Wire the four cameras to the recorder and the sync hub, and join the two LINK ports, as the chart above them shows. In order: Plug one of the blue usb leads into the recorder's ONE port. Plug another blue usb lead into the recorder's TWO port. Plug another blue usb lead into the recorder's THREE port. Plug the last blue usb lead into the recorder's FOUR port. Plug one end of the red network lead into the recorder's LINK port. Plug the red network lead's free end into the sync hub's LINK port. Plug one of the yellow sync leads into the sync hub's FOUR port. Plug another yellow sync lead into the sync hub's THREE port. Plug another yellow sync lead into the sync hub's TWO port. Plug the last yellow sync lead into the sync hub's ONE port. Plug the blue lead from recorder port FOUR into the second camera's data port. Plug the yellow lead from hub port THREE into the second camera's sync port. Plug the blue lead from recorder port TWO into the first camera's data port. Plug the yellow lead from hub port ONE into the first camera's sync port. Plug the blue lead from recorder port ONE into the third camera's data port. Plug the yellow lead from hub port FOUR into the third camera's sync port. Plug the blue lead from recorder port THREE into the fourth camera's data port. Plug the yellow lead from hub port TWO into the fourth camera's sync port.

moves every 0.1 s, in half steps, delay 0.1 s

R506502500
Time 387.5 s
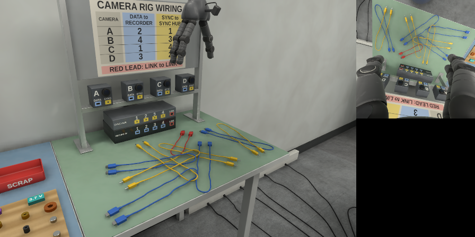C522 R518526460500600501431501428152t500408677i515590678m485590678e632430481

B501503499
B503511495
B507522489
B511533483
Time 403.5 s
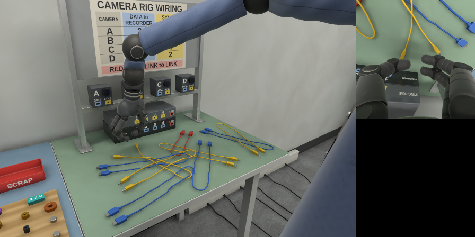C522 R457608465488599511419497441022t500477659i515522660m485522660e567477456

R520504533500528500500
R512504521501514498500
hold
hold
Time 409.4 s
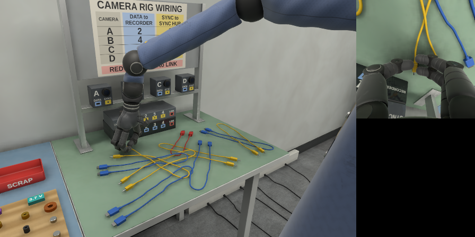C522 R453622463485599504453496412003t500485659i515508660m485512660e561483454

R499498497
R499498497502500501500
hold
R499498497
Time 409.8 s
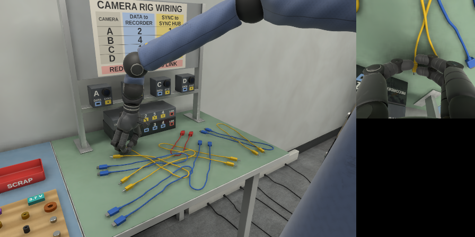C522 R452622463484599504453496412003t500485659i515508660m485512660e561483454

Rt500515491i500489493m500488494
Rt500506495i500499496m500497497
Rt500495500i500510499m500506500
Rt500492501i500512500m500509500
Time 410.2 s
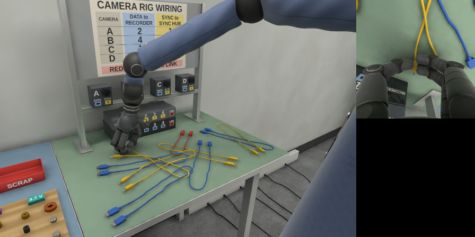C522 R452622463484599504453496412005t500485658i515511659m485513659e561483454

Rt500490502i500513501m500510501
Rt500495500i500507501m500506501
Rm500502500
hold
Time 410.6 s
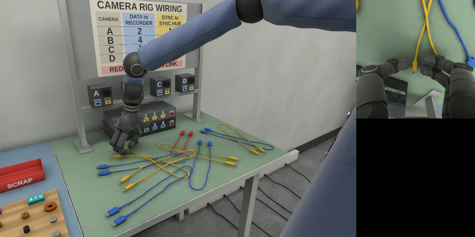C522 R452622463484599504453496412023t500476659i515522660m485522660e561483454

hold
hold
R515474500t500498500i500502500m500502500
R535452505
R564446514500504500500
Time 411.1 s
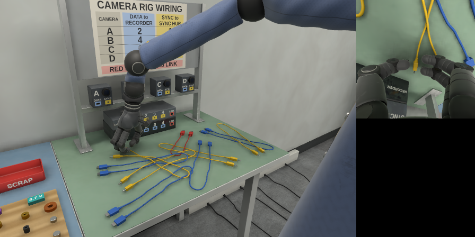C522 R456617464484599505453497412026t500475659i515523660m485523660e566479456

R587456518500510500500e576468526
R597466523498526499500e582478527
R598474521498544499500e583490525
R602482522499558497500e584500523
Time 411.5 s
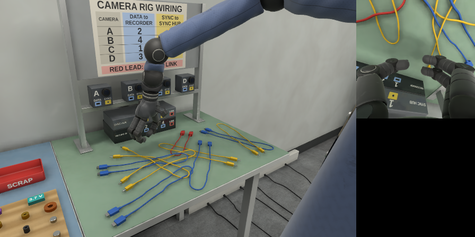C522 R476610469485599507437496422027t500474659i515524660m485524660e585473462

R602484522499568497500e583504520
R602488522499572497500e576508517
R602492522499574497500e575510514
R604496523498572499500e574510512
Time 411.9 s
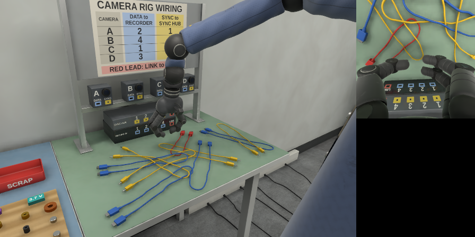C522 R498608474491599513407496464027t500474659i515524660m485524660e603474465

R602498522498568499500
R596498522499558497500
R588500520499544497500
R575502514499526497500e552504502
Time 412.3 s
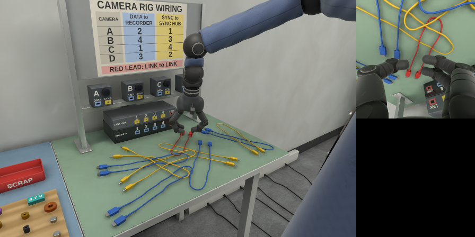C522 R520608479497599515400496507027t500474659i515524660m485524660e620476467

R559504511501514498500
R532500506
hold
hold
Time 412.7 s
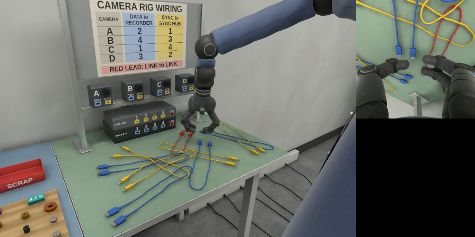C522 R528609481498599515401496513027t500474659i515524660m485524660e626476467

R499498497
hold
hold
hold
R505514513
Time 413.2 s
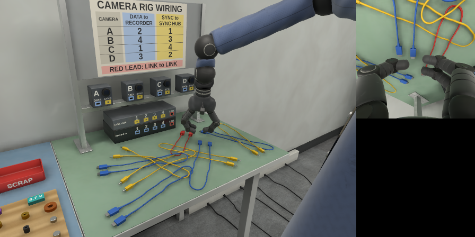C522 R528609481498599516401496513027t500474659i515524660m485524660e626476467

R511532529500498500500
R512544527
R509548519500498500500
R505542509e492526503
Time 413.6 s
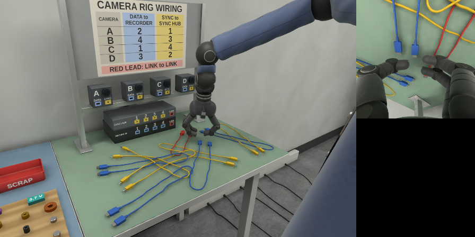C522 R530618487499599515401497512027t500474659i515524660m485524660e626482468

R500528500
R497512488
R498502479
R497496477
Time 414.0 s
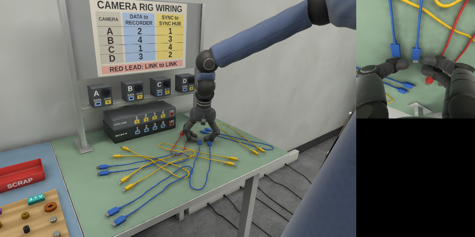C522 R530622486499599515401497512027t500474659i515524660m485524660e625484468

R496496474
R496498476
R496498476
R496496474
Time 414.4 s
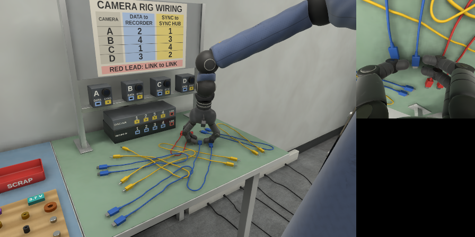C522 R530622481498599515401497512027t500474658i515524660m485524660e625484468

R497498477
R498500486
R499502493
hold
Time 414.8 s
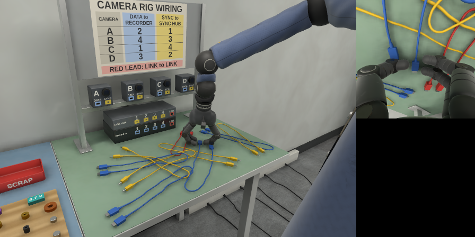C522 R529622478499599515401497512027t500475658i515524660m485524660e624484468

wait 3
Rt500499501
hold
hold
R498498495t500505501i500495500m500495500
R496496494
R496496494t500505500i500495500m500495500
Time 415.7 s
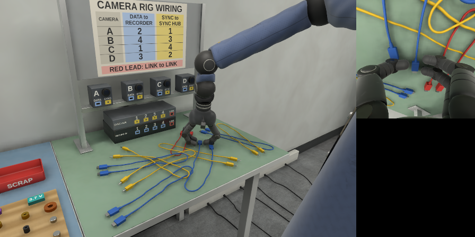C522 R529622478499599515401497511023t500476659i515522660m485522660e624484468

R497496497t500504500i500495500m500495500
Ri500495500m500495500
Rt500503500i500495500m500495500
Rt500504499i500495500m500495500
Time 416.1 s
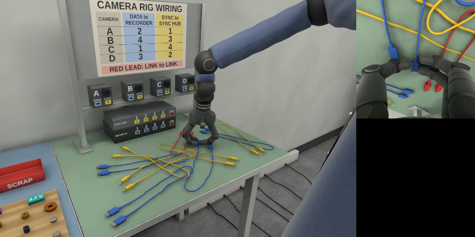C522 R529622478499599515401497512012t500481659i515516660m485516660e624484468

Rt500499499i500495500m500500499
Ri500495500m500500499
Ri500495500
Rt500504499i500498499m500497499
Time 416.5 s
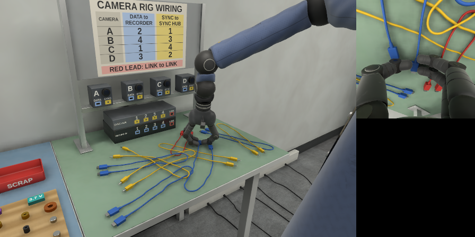C522 R529622478498599515401497512009t500481658i515510660m485515660e624484468

Rt500510496i500495496m500492497
Rt500515492i500491493m500488494
Rt500516491i500489492m500486493
Rt500517490i500488492m500485492
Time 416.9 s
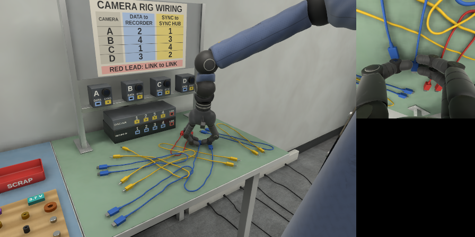C522 R529622478498599515401497512008t500482659i515510660m485515660e624484468

hold
R499494497i500487492
R499490497
R498480499
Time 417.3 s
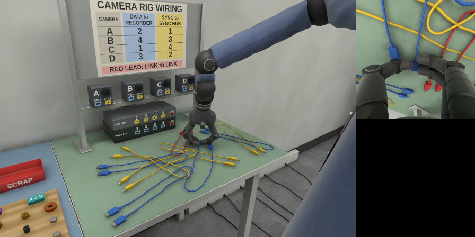C522 R529622478498599515401497512008t500483659i515510660m485515661e624484468

R498472499e501482498
R497464501
R497464501
R497476501
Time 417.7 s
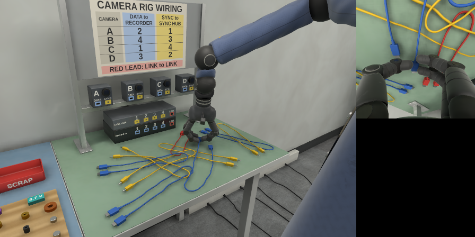C522 R528616478498599515401496512007t500483659i515510661m485515661e625479467

hold
R501498498
hold
R499496497
R494492495500498500500
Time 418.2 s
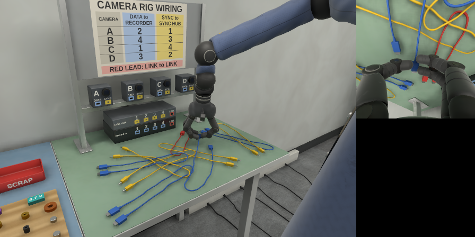C522 R528614478498599515401497512007t500483659i515510661m485515661e625479467

R476480489500494500500
R455472479500488500500
R431476473500480500500e448490498
R417484471499472502500e435494497
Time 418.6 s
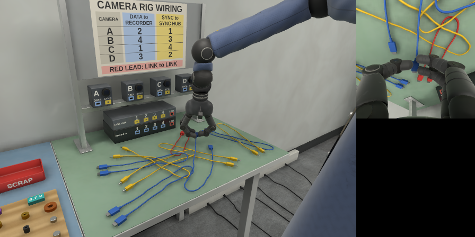C522 R521610476497599515400496505007t500483659i515510661m485515661e618477467

R404490469499462502500e432496495
R401494470499456502500e428502494
R397500475499454502500e425506492
R397504479498454504500e425510490
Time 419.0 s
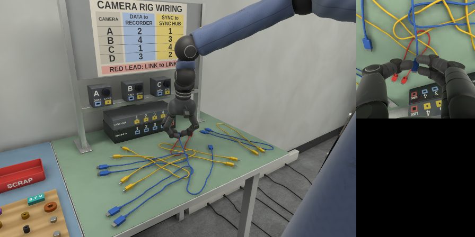C522 R503609471493599513402496480007t500483659i515510661m485515661e606476466

R399508489498458504500e424512487
R406512499499464502500
R416514510499474502500
R432514519499484502500
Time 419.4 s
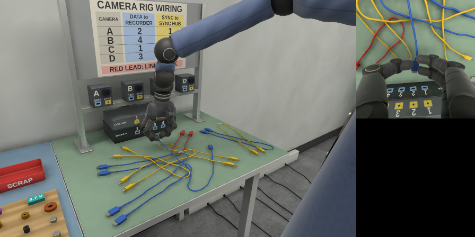C522 R479612469489599508414494449007t500483659i515510661m485515661e584478462

R450514528501492503500
R467512524
R485504513
hold
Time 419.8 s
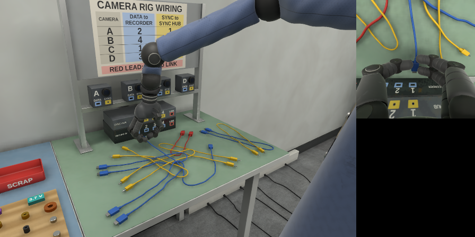C522 R470615474488599506417494444007t500483659i515510661m485515661e578482461

R501496498i500488492m500484490
hold
R499498497
hold
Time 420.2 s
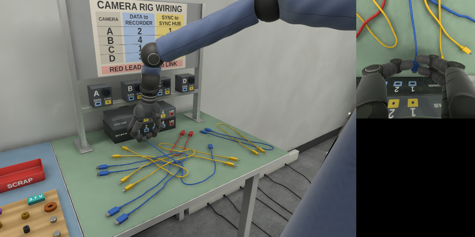C522 R469615475487599507417493444007t500483659i515510661m485515661e578482460

hold
hold
hold
R495496511501498498500
R491496524499496497500e477498492
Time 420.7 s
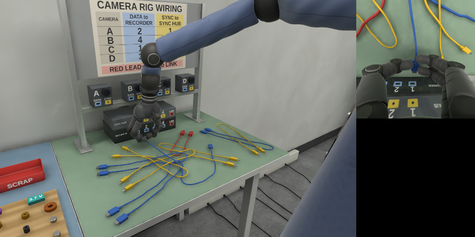C522 R469615476488599507417494444007t500483659i515510661m485515661e577482460

R484496530499496497500e476502491
R480494528e477510492
R482496525e479510493
R486496520502500501500
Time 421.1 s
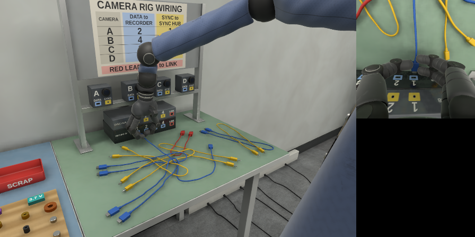C522 R466615482489599506418494443007t500483659i515510661m485515661e572482459

R490496513
R492500507
R493502506
R494504504
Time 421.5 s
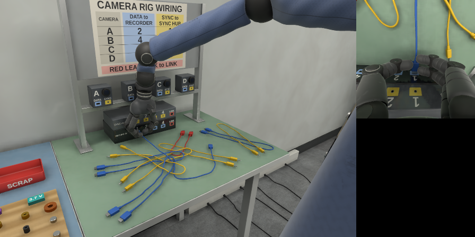C522 R464616485488599506418494442007t500483659i515510660m485515661e570483458

R496502505
R496498505t500515491i500494497m500481489
R493496506i500497500m500479489
R493494506
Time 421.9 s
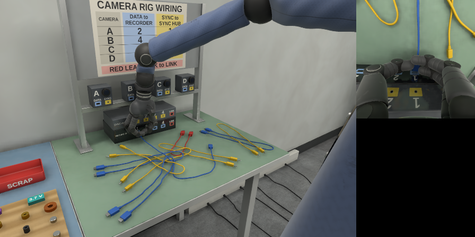C522 R463616486488599506418494442000t500485658i515499654m485518662e569483458

Ri500497499m500478487
hold
hold
hold
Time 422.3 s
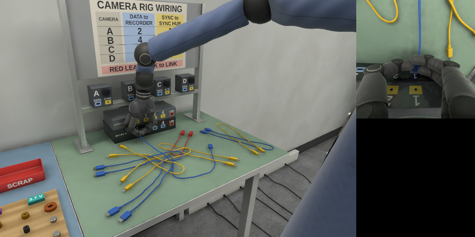C522 R463616487488599507418494443000t500486658i515499655m485517662e569483458

R497498503
R495498506
R492498507t500515492i500497499m500477487
R492498507
R493498506
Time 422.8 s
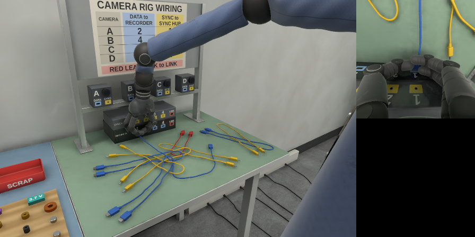C522 R462616487488599506418494442000t500485658i515499655m485517662e568484457

hold
hold
R498496499
R502496496
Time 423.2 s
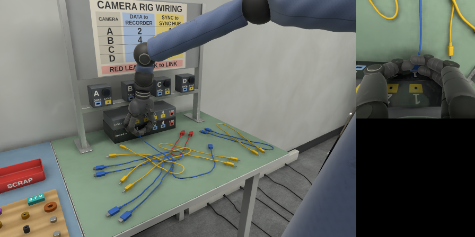C522 R462616488488599507419494442000t500485659i515499656m485517662e568484457

R502498495t500516490i500496497m500476485
hold
hold
Rt500508496i500498499m500487494
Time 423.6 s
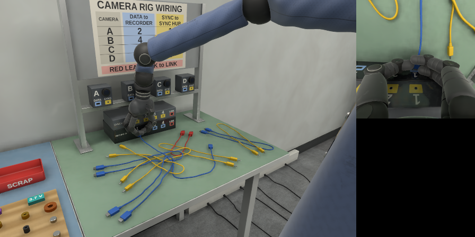C522 R462616487488599507419494442000t500486660i515498656m485517662e569484458

Rt500500499i500501500m500499500
Rt500498500i500502500m500501500
Rt500497500i500503500m500503500
Rt500496500i500504500m500505500
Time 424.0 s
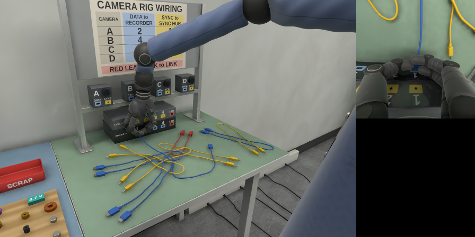C522 R462616487488599507418494442002t500484659i515500656m485517662e569484457

Rt500493499i500513501m500508499
Rt500491500i500518503m500510499
R499496497t500493499i500519503m500507498
Rt500497500i500513503m500503499
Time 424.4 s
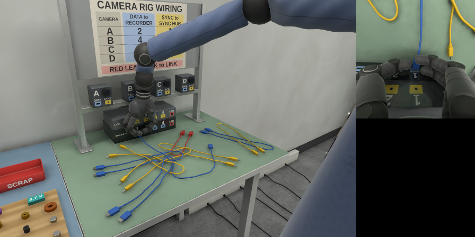C522 R462616487488599507418494442022t500476659i515514658m485526662e569484457

Rm500498499
Rm500496499
hold
Rm500498500
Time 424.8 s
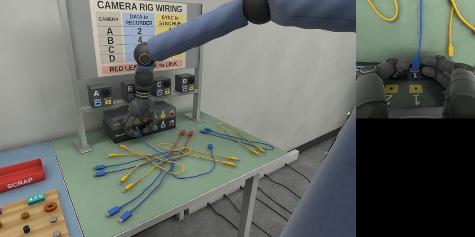C522 R462616487488599507418494442028t500474659i515523660m485525660e569484457

hold
hold
R502500492498500504500t500502499i500499500m500499500
R507502485498502505500t500507497i500495499m500495498
R509502484497504507500t500502499i500499500m500498499
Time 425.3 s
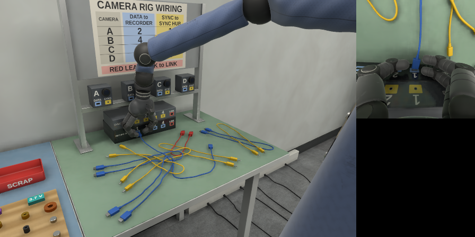C522 R463616486487599506418492443026t500475659i515523660m485524660e572484459

R507500484494502508500t500506497i500495498m500494498
R507500484494502508500t500500501i500499501m500499501
R507500485497502507500t500501500i500498500m500498500
R503504488t500497502i500501501m500501501
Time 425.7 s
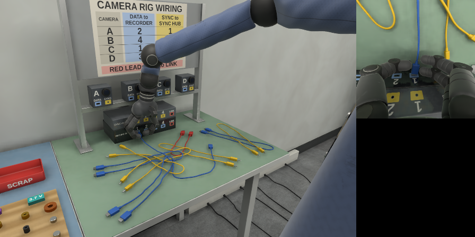C522 R464617483481598503418486445017t500480657i515519659m485519659e578486461

R501506494499500502500t500499502
Rt500499501
hold
hold
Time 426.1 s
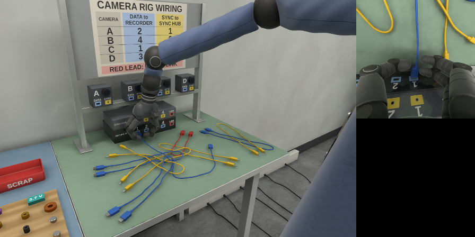C522 R464618482480598502418485445019t500478659i515520660m485520660e579487461

R501498498t500505500i500496501m500496501
hold
Rt500505500i500495500m500495500
Rt500504500i500495500m500501500
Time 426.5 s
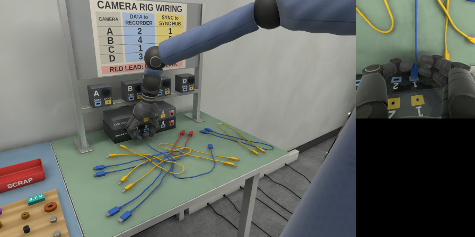C522 R465618483480598502418484445011t500483659i515516660m485517661e579487462

Rt500503500i500495500
Rt500503500i500495500
Rt500504500i500495500
Rt500504500i500495500
